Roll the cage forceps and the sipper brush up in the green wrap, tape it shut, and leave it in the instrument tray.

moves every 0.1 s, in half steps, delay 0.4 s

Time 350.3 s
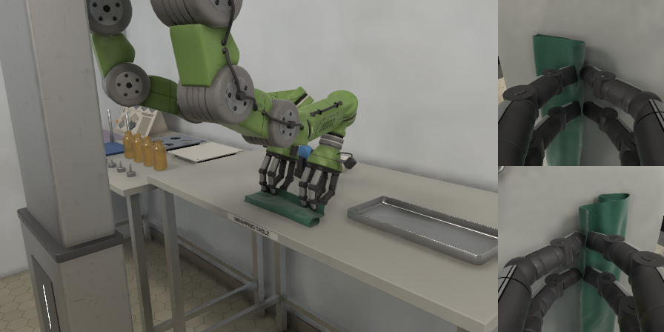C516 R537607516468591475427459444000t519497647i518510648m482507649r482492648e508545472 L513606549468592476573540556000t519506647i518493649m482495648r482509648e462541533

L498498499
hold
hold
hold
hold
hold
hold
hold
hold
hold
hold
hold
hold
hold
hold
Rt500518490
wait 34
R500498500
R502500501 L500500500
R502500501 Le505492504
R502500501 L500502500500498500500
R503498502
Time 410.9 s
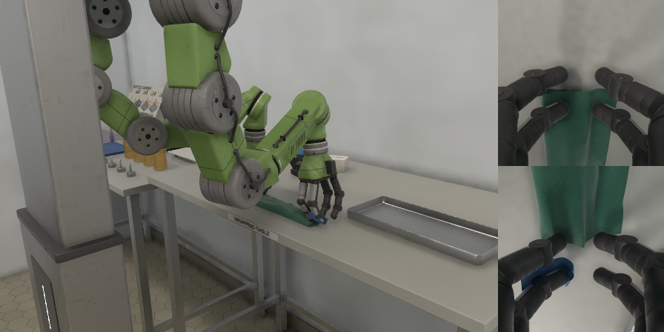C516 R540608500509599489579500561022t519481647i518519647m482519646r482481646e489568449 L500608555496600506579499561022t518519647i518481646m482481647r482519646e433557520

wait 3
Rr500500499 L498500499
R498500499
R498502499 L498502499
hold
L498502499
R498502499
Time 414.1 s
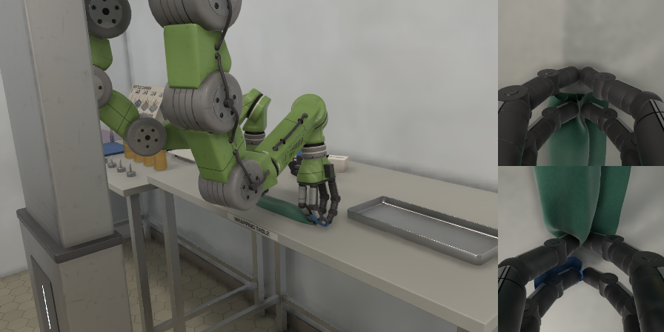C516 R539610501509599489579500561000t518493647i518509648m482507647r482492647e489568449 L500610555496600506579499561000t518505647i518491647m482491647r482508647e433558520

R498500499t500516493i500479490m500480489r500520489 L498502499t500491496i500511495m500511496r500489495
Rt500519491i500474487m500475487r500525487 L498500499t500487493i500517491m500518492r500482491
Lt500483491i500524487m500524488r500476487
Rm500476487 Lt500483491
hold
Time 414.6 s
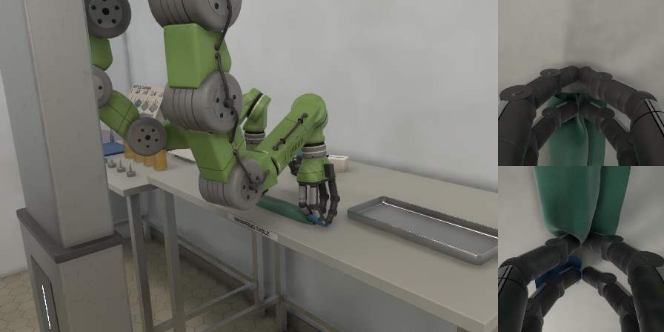C516 R539610501509599489579500561000t518493648i518509648m482507648r482492648e489568449 L500610555496600506579499561000t518503648i518492648m482491648r482506648e433558520

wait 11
R498498499 L497498498501500498500
R497496498 L497496498
R494492498501502498500t500516492i500477489m500478489r500522489 L495492496502500497500
R494490498502502497500t500512495i500483493m500484493r500516493 L495490496
R495490496502500497500t500511495i500485494m500486494r500514494 L494490495502500497500
R495490496502500497500 L494490495
R495490496502500497500 L494492495502500497500
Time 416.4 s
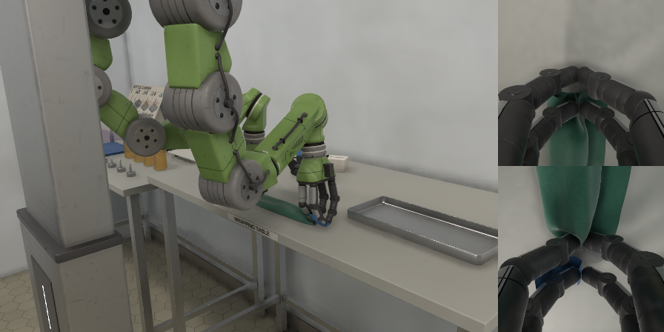C516 R539609501509599489579500561000t518493648i518509648m482507648r482492648e488568449 L500609555497600507579498561000t518502647i518492648m482491648r482506648e432558520

R495492496502500497500 L495492496
R497494498 L495492496501500498500
R497494498501500498500 L495492496501500498500
hold
hold
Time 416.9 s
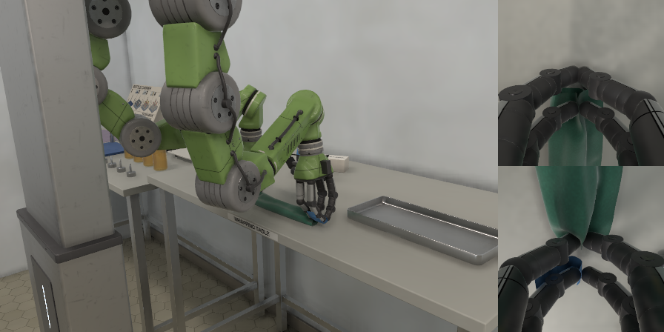C516 R538607501511599491580496561000t518493648i518509648m482507648r482492648e487569447 L499607554500600509579495561000t518502647i518492648m482491648r482506648e430558519

hold
hold
hold
hold
hold
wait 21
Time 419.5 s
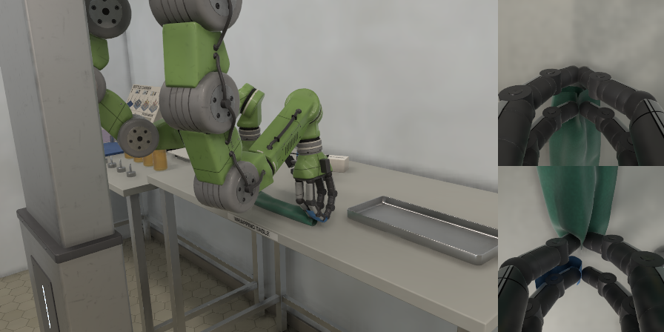C516 R538606500512599492579495561000t518493648i518509648m482507648r482492648e487569446 L499606554500600509579494561000t518502647i518492648m482491648r482506648e429558518

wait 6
R497494498501500498500 L495494496501500498500
R494490495502500497500 L494492495502498497500
R491490493504500495500 L491490493504498495500
R489492491502500494500 L491492493505500497500
R491494493 L489492491
R491494493502500497500 L491494493502500497500
R491496493504500495500 L489498494504500495500
R491498493504500495500 L488500493504500495500
R489498491504500495500 L487498490504500495500
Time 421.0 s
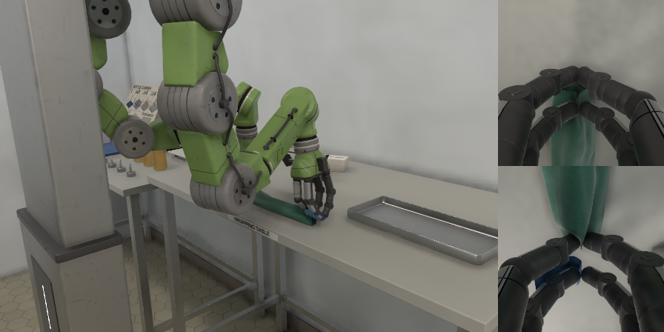C516 R536605499516599494579491560000t518493648i518509648m482507648r482492648e485569444 L497605553503599512579490561000t518502647i518492648m482491648r482506648e425558517

R489498491504500495500 L489498489504500495500
R489498491504500495500 L489498489504500495500
R491498493504500495500 L487500490504500495500
R489498491504500495500 L489498491504500495500
R489500491504500495500 L489498491504500495500
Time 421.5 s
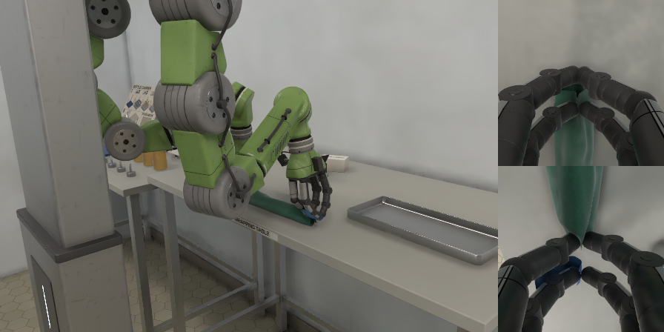C516 R535604498519598496579487560000t518493648i518509648m482507648r482492648e482570441 L495604551506599514578486561000t518502647i518492648m482491648r482506648e421559515

L492498494
hold
R498498499501500498500
L498500499
hold
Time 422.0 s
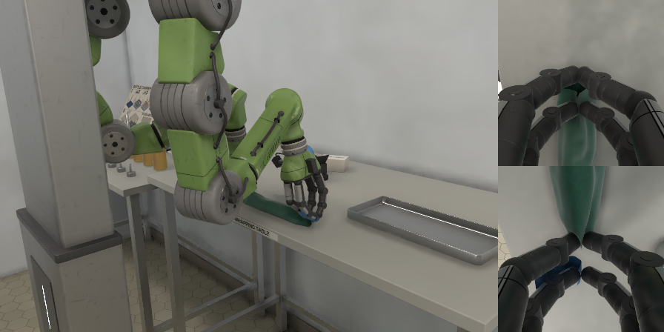C516 R532604496523597500578482560000t518493648i518509648m482507648r482492648e479570435 L492604549511598518577480560000t518502647i518492648m482491648r482506648e415560513

hold
hold
R497500498
hold
R497500498
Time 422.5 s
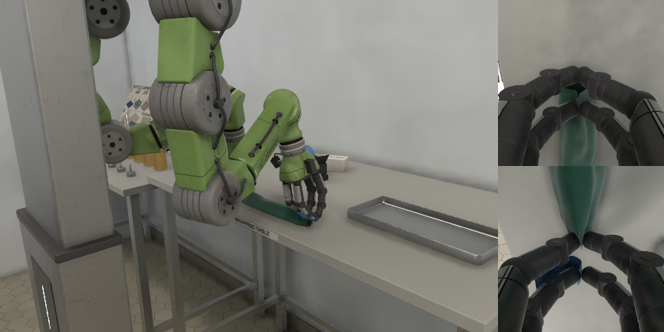C516 R532604496524597500578481560000t518493648i518509648m482507648r482492648e478570435 L492604549511598518577480560000t518502647i518492648m482491648r482506648e415560513

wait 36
R495500496 L495500496502500497500
R491502493501500498500 L493502492504500495500
R487504490502500497500 L490504490504500495500
R487502490505500497500 L489502491502500494500
R489502491504500495500 L489502491502500494500
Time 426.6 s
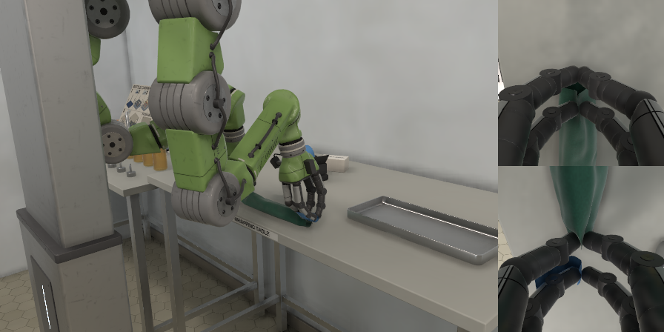C516 R532604496524597500578481560000t518493648i518509648m482507648r482492648e478570435 L492604549511598518577480560000t518502647i518492648m482491648r482506648e415560513

R491504493502500497500 L487504490504500495500
R491504493502500497500 L489504491504500495500
R491504493502500497500 L491506493504500495500
R491506493504500495500 L492506491504500495500
R491504493 L492504491504502495500
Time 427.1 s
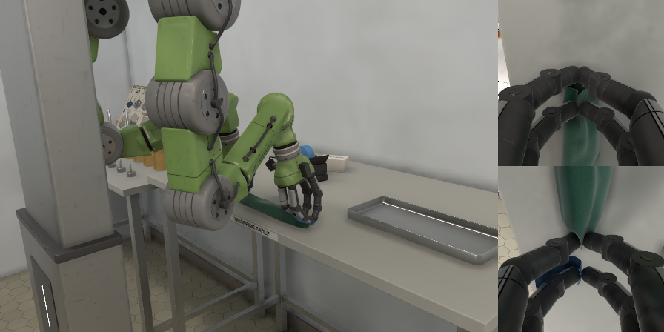C516 R529605494526596502577477559000t518493648i518509648m482507648r482492648e476570430 L490605547515597521576475560000t518502647i518492648m482491648r482506648e409560511

R491504493502500497500 L492504494504500495500
R491504493502500497500 L492506494504500495500
R493506492502500497500 L494506495
R495506493504500495500 L492506494502500497500
R494506495 L492506494504500495500
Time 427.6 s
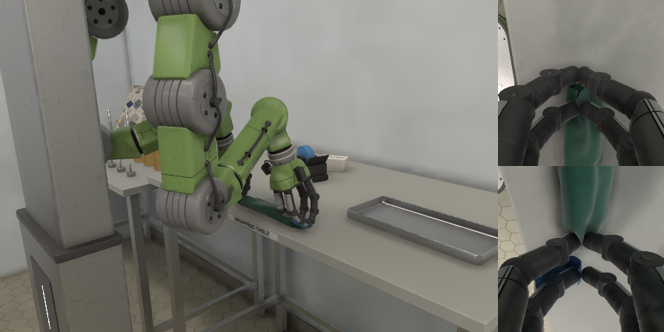C516 R527606492529595505577473559000t518493648i518509648m482507648r482492648e473570425 L488606545520595524575470558000t518502647i518492648m482491648r482506648e403560510

R494506495502500497500 L494506495504500495500
R494506495504500498500 L494508495502500497500
R495508496504500498500 L494508495502500497500
R495508496502500497500 L497506495502500497500
L498504496
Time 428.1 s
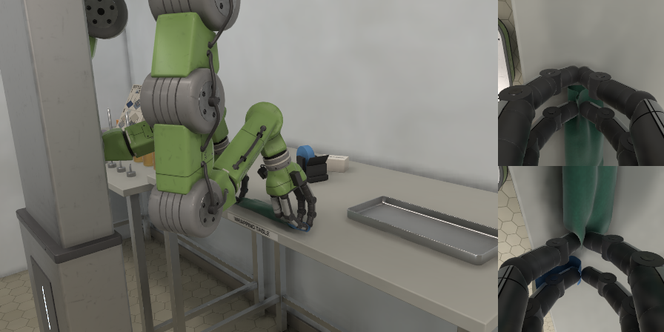C516 R526608491532595507576470558000t518493648i518509648m482507648r482492648e471569421 L486608544523594527574466558000t518502647i518492648m482491648r482506648e399560509

L498502499501500498500
hold
hold
hold
hold
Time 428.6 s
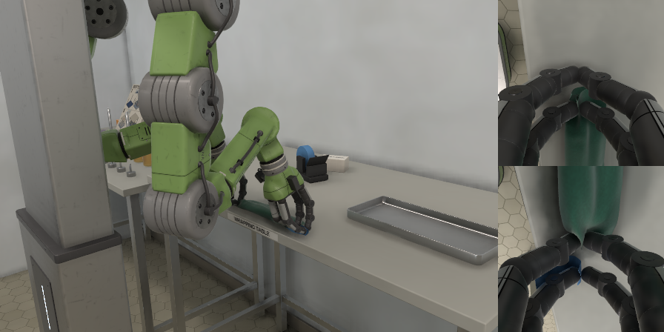C516 R525609490534594509575468557000t518493648i518509648m482507648r482492648e470568418 L486609543524593528573463557000t518502647i518492648m482491648r482506648e396560509

R500500500
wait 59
R502494501499500502500 L502496501498500503500
R505490504498500503500 L505492504495500506500
R506488505498500503500 L506488505495500506500
R508490506496500505500 L508488506495500506500
R505490507496500505500 L506490505494500508500
R505488507496500505500 L506490505494500508500
R505488507493500505500 L506488505494500508500
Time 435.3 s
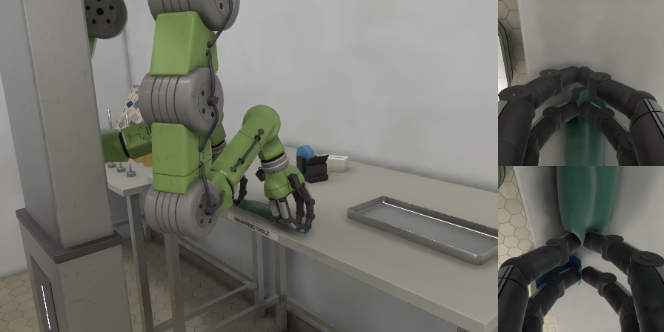C516 R525609491533594508575469558000t518493648i518509648m482507648r482492648e470569420 L486609543523594527574465558000t518502647i518492648m482491648r482506648e397560509

R508488506495500506500 L505486507495500506500
R508486506495500506500 L507488508494500508500
R506486505495500506500 L509486507494500508500
R508484506494500508500 L508486506494500508500
R509484507493500509500 L508484506494500508500
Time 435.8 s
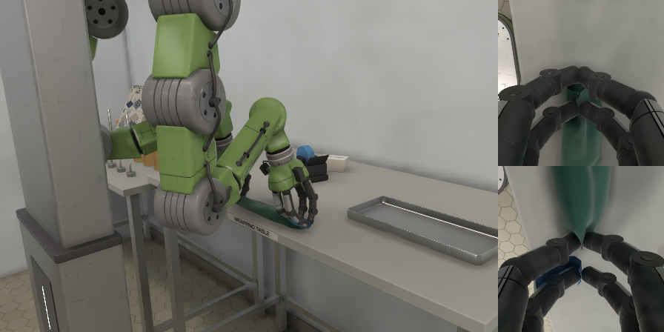C516 R527606492529596505577474559000t518493648i518509648m482507648r482492648e473570425 L488606545517596522576473559000t518502647i518492648m482491648r482506648e404560510

R508486509494500508500 L511486506494500508500
R508488509494500508500 L511488506494500508500
R511490509495500506500 L509490507495500506500
R513492510495500506500 L513490510496500505500
R515494510495500506500 L513494510496500505500
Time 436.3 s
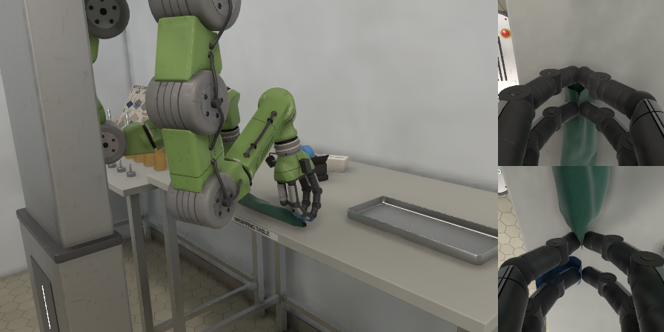C516 R529602494522598499578483560000t518493648i518509648m482507648r482492648e478570435 L490602547510598516578482560000t518502647i518492648m482491648r482506648e414559512

R517494511496500505500 L516494512496500505500
R516492512496500505500 L516496512496500505500
R516492512 L517494514498500506500
R517496511498500503500 L516496512496500505500
R517498511498500503500 L517496514498500503500
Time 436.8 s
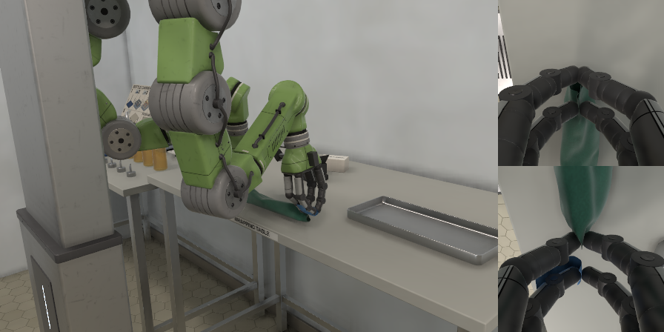C516 R532600497516599495579490561000t518493648i518509648m482507648r482492648e482569441 L493601549505599512579488561000t518502647i518492648m482491648r482506648e420558515

R517498514498500503500 L516498515498500503500
R516498515498500503500 L516498515498500503500
R518498516498500503500 L518498516498500503500
R520498516498500503500 L519498515498500503500
R519500515498500503500 L517500514498500503500
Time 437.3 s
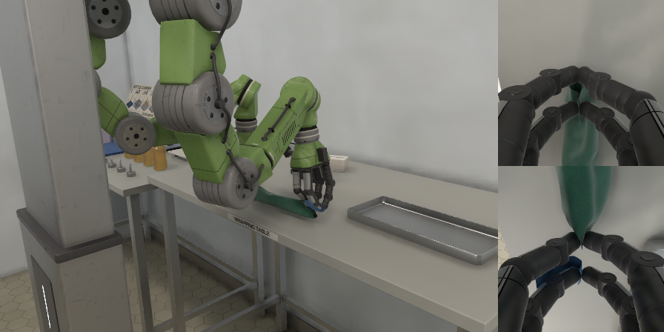C516 R537599500513599492579494561000t518493648i518509648m482507648r482492648e487567447 L497600552501600509579494561000t518502647i518492648m482491648r482506648e428556518

R516502512498500503500 L516502512498500503500
R511502509 L514502508
R508502506 L509502505
R504502501 L504504501
R501502498 L502504501501500498500
